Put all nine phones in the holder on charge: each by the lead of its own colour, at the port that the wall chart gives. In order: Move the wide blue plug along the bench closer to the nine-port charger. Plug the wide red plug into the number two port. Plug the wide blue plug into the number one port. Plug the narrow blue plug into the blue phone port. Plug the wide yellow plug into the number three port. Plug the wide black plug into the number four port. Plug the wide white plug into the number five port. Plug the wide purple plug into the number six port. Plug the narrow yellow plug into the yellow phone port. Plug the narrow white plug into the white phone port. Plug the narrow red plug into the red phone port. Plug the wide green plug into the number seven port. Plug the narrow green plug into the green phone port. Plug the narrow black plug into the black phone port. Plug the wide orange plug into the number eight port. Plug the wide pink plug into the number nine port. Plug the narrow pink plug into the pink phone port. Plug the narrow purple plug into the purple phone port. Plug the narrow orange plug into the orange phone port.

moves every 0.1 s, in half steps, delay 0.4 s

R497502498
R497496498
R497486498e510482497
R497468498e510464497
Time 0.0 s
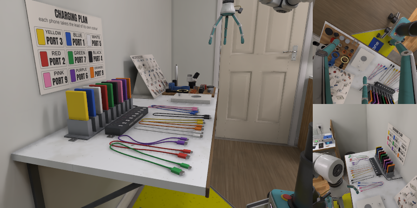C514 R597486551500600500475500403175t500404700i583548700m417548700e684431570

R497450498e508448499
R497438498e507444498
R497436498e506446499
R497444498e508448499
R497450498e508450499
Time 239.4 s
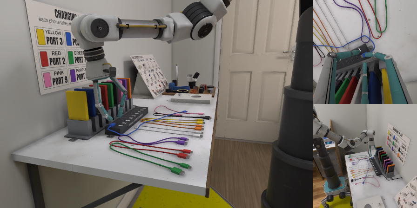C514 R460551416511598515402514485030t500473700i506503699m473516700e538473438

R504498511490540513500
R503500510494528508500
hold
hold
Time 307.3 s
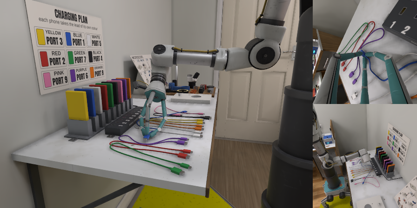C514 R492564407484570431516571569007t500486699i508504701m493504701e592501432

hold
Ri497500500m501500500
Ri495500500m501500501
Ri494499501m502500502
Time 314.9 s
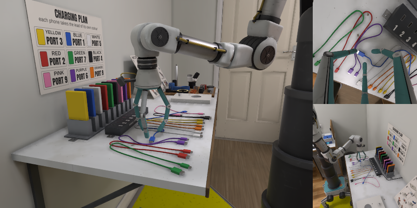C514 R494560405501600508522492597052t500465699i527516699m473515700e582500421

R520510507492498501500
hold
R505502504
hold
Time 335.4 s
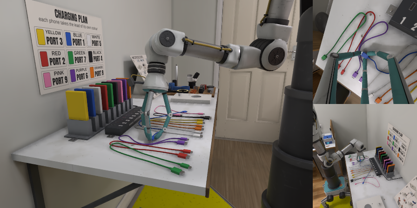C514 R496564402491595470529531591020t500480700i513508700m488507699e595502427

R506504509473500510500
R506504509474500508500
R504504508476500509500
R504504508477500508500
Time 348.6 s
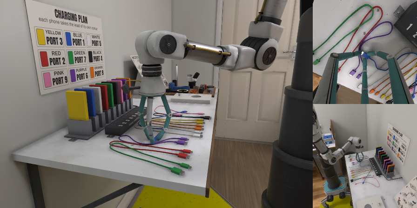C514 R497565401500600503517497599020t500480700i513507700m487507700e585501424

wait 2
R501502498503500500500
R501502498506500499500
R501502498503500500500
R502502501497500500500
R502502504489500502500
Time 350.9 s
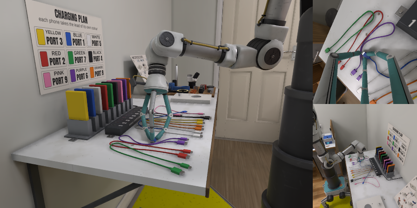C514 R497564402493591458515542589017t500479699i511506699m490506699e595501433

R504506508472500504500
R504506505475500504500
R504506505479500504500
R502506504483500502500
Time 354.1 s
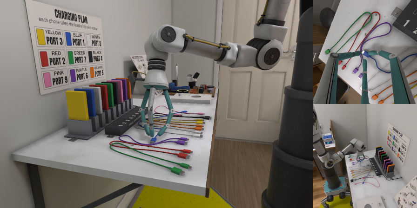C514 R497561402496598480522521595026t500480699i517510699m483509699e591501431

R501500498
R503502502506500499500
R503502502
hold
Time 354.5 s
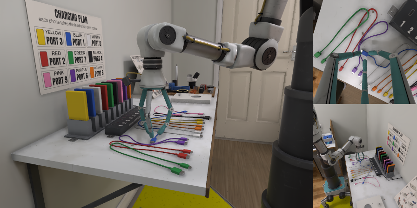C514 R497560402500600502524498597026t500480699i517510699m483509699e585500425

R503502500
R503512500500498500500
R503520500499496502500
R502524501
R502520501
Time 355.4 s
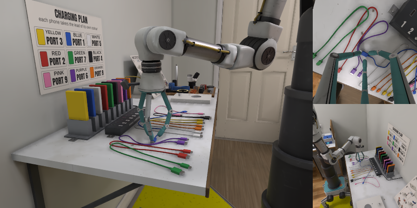C514 R497564402500600503522497597026t500480699i517510699m483509699e585500425

hold
Rt500499501
hold
Rt500498501
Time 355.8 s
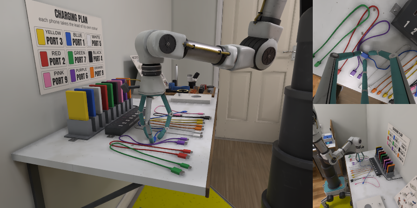C514 R497565402500600503522497597026t500480699i517510699m483509699e585500426

Rt500498501
R503504502i494497500m505497500
hold
Rt500500499
Rt500501499i498498500m504498500
Rt500502498i496497500m506498500
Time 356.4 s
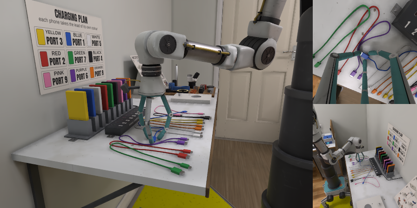C514 R496565401500600503522498597023t500479700i514508699m486508699e585500426

Ri495497500m508497500
Rt500502500i493497500m508497499
Ri492497498m509497497
Rt500502502i491498497m508498497
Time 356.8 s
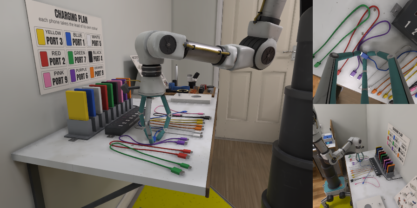C514 R497565401500600503522497597020t500480699i513507700m487507700e585500426

hold
hold
Rt500499499i498500498m502500498
Rt500498498i499501498m501501498
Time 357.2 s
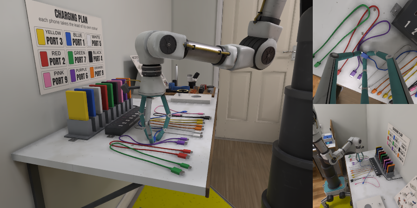C514 R497565401500600503522497597018t500481700i512506701m488507701e585500426

Rt500497498i499502498
Ri497501498m503500498
Rt500498501i495500499m505499499
R502494501t500501501i494498499m507498498
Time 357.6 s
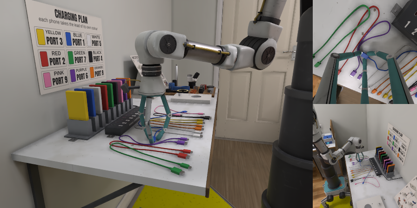C514 R497565401500600502522498597020t500480698i513507699m487507699e585500426

R502488501
R502480501
R502472501
R502466501
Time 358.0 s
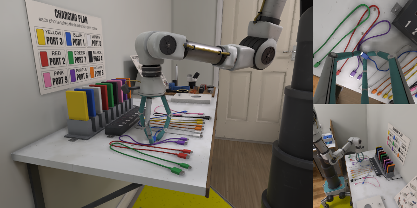C514 R497565402500600503522497597021t500478699i513508699m487507699e585500426

R502464501
R502474501
hold
hold
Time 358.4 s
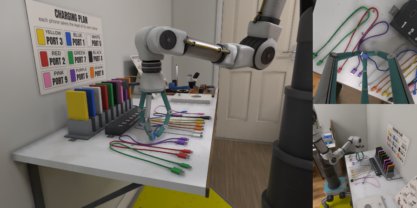C514 R497561402500600503522497597020t500479699i513507699m488507699e584500426

hold
hold
Rt500506501i497498500m502499501
Ri496498501m503498502
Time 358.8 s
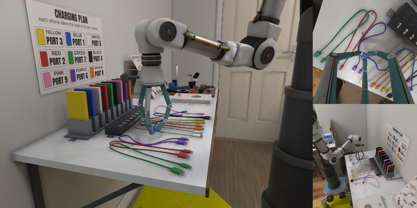C514 R497557402500600503522497597020t500479699i513507699m488507699e584500425

Rt500506500i494497500m504498501
Rt500505499i493497499m506498499
Rt500503500i492498497m508498497
Rt500501500i493500497m507500497
hold
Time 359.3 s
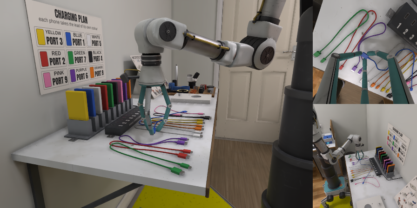C514 R497557402500600503522497597016t500485700i513506701m487506702e584500425

hold
hold
R503500500
hold
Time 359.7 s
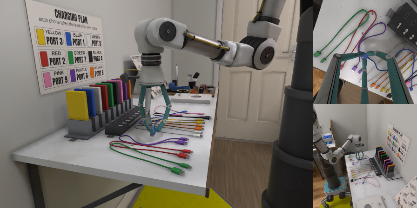C514 R497557402500600503522497597014t500488700i512506700m487506701e584500425

Re489504502
Re487510500
Re487516500
Re487520498
R502498501e485524496
Re484528495
Re482532494
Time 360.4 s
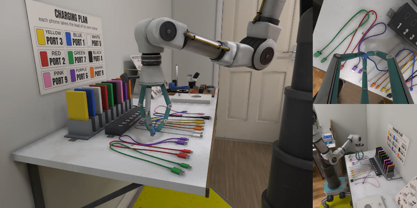C514 R497557401500600503522497597014t500488699i512506700m487507701e583502426

Re482534494
Re480538493
Re478538496
Re468534529
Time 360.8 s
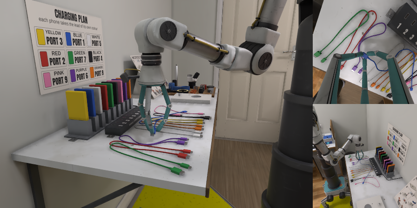C514 R497557401500600503522497597014t500488699i512506700m487507701e582506426

R502500501e453520580
Re441510608
R502502504e440502607
Re444500588
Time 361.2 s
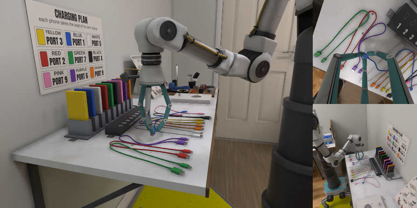C514 R497557401500600503522497597014t500488699i512506700m487507701e580513426

Re449500572
R504502501e454500558
R503502502498500499500e458502546
Re462502537
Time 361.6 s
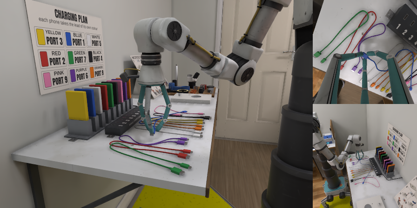C514 R496557402500600503522497597014t500488699i512506700m487507701e572515444

Re467502530
Re472500524
R503502500
Re483500510
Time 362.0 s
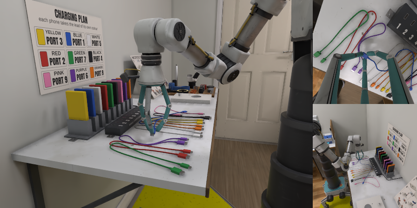C514 R497557402500600503522497597014t500488699i512506700m487507701e565515454

hold
hold
hold
hold
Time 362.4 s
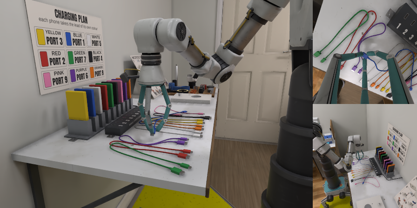C514 R497557402500600503522497597014t500488699i512506700m487507701e562516457

R494502498514502495500t500498500i499501499m503499498e449464512
R487504498526504492500t500497500m505499497e406428519
R478502499536506489500i497501498m506499496e378404516
R482504504530504490500t500500501i495500498m507499497e403420503
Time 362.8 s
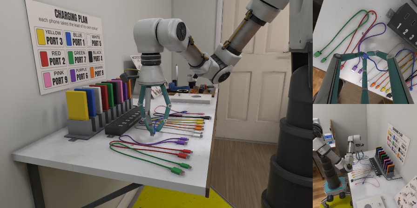C514 R497557401500600503522497597014t500488699i512506700m487507701e561516458

R491502506t500501500i492499498e444452495
R499502504507500498500t500502500i490498498m507500500e478480496
hold
hold
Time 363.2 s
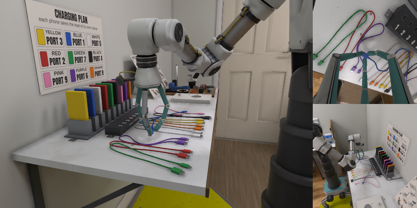C514 R494557402506598520524479595016t500485700i514508699m488506698e545503460

R502502501499500502500
hold
hold
Ri496498500m504498499
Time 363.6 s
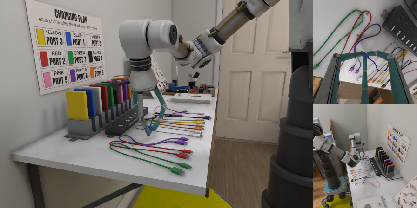C514 R493557403507597523524476594015t500487700i512507700m487507700e543501460

Ri494496500m507496499
Ri491495499m510495498
Ri488495497m513495497
Ri485497495m515496496
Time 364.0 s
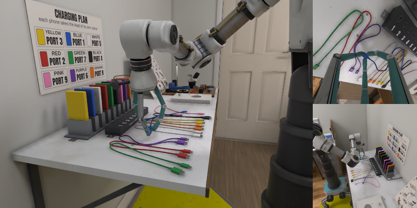C514 R493558403507597523524477594015t500487700i512507700m487507700e543501460

Ri483499493m517498494
hold
hold
hold
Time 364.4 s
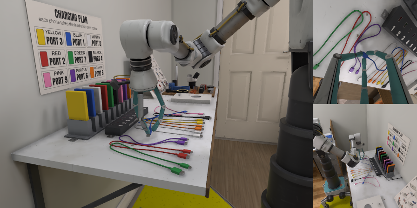C514 R493558403507597523524477594012t500487700i512504701m488504701e543501460

Rt500505500i496502500m503502499
Rt500509500i494503499m505504498
Rt500511499i491503498m508504497
Rt500509499i489500497m511502496
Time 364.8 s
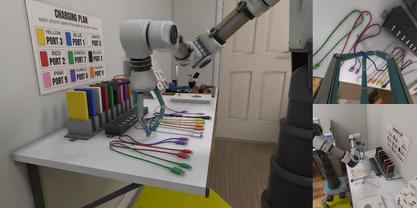C514 R493558403507597523524477594012t500487700i512504700m488504700e543501460

Rt500503499i486497495m514497495
Rt500495499i485493493m516492494
hold
hold
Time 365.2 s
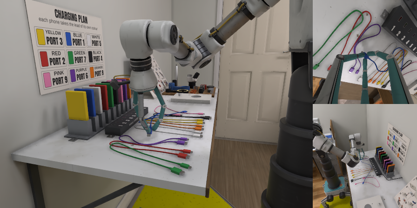C514 R493558403507597523524477594010t500497699i512509701m487510700e543501460

hold
hold
R503502500
hold
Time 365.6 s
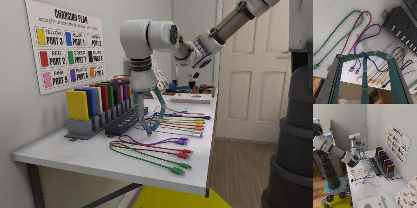C514 R493558403507597523524477594009t500493698i511505699m488506700e543501460

Re498490493
Re499482494
Re502474494
R503504502e505470494
Re506468492
Re507464490
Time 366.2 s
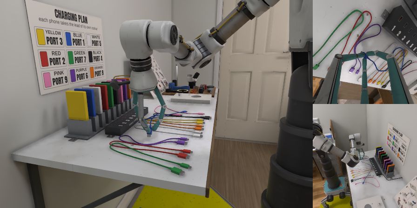C514 R493558403507597522524477594009t500493698i511505699m488506699e543500460

Re507462490
Re506460489
Re506460489
Re505460486
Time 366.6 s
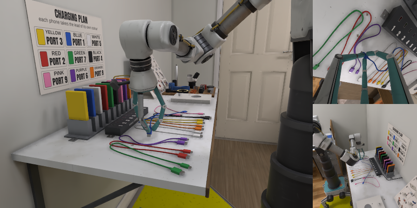C514 R493558403507597523524476594009t500493698i511505699m488506699e545494460

Re505460486
Re505460486
R502500501e504460485
Re504458485
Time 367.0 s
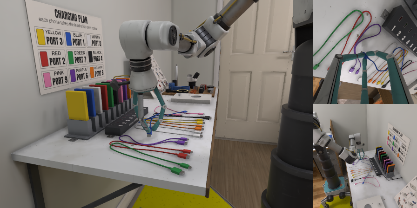C514 R493558403507597523524476594009t500493698i511505699m488506700e547488458

Re502462487
Re501468488
Re500476490
R503500502
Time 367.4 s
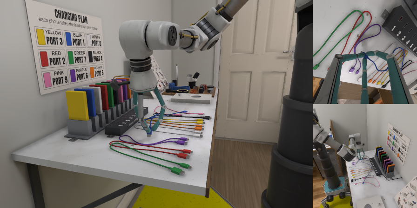C514 R493558403507597523524476594009t500493698i511505699m488506700e548481457

Re496486492
hold
R502498501
hold
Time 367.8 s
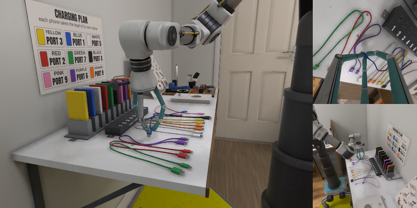C514 R493558403507597523524476594009t500493698i511505699m488506700e549476456

hold
R503496502498484499500
R504494505497470498500
R504492505495458496500
R505492506494454495500
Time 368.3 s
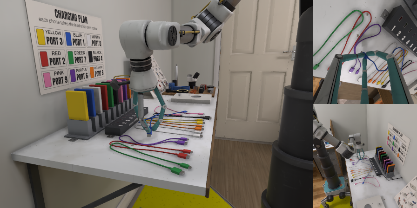C514 R493558403507597523524477594009t500493698i511505699m488506700e549475456

R505494506494452495500
R505492506492452497500e491476526
R504492508492454497500
R502492507492454497500
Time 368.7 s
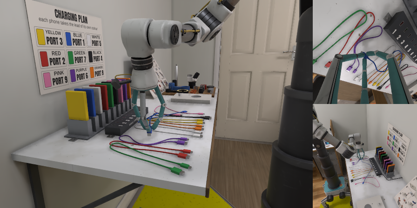C514 R493557403504598522507478597009t500493698i511505699m488506700e549473459

R502492507494454495500
R504492505494454495500
R504492505494454495500
R505492506494454495500e492472521
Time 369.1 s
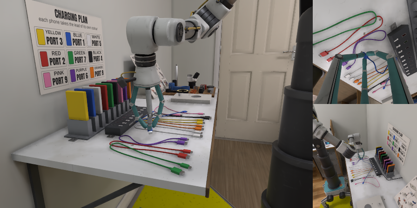C514 R493555404500598518475483595009t500493698i511505699m488506700e549469464

R504492508494452495500
R504492505492452497500
R502492507492454497500
R504492508492454497500
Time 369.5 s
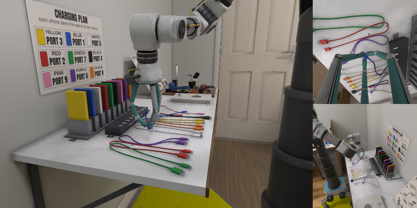C514 R494554405499599514450487585009t500493698i511505699m488506699e549466468

R502492507494454495500
R502494507494454495500
R504494505494452495500e489472514
R502492507494452495500
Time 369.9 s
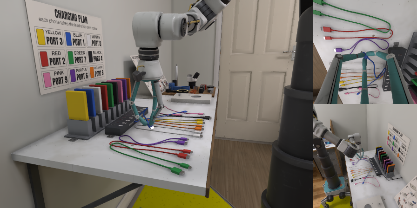C514 R494552405497600509427492568009t500493698i511505699m488506699e548462472

R502490507492454497500
R502492507494454495500
R502492507494454495500
R502494507494456495500
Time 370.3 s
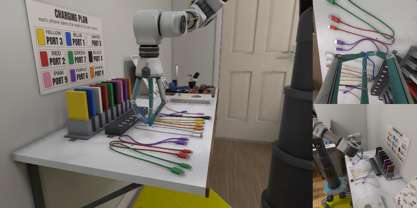C514 R494551406498600505411496545009t500493698i511505699m488506699e548457475

R502496504494470498500
R502498504497484500500
hold
hold
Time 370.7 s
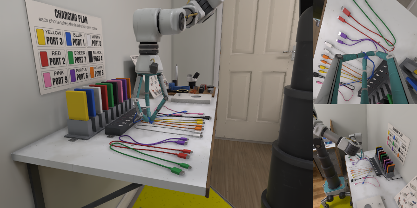C514 R494549406500600501402500519009t500493698i511505699m488506699e547453478

hold
hold
R501502506495488506500
R500502510489476514500
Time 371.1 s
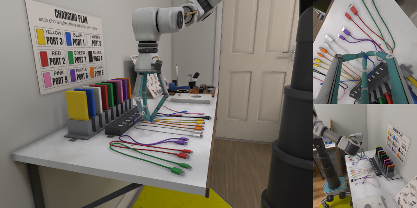C514 R494549407500600500401500512009t500493698i511505699m488506699e547452479

R498504516484468521500e536488539
R497502518485466524500
R495502516484464525500
R495502516485464524500
R495504516483464522500
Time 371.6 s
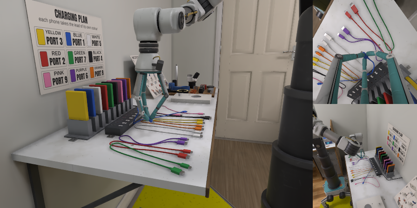C514 R493549407494600495400494502009t500493698i511505699m488506699e551452483

R492504517483466522500
R492504517482466524500
R491504518482466524500
R494506518483464522500
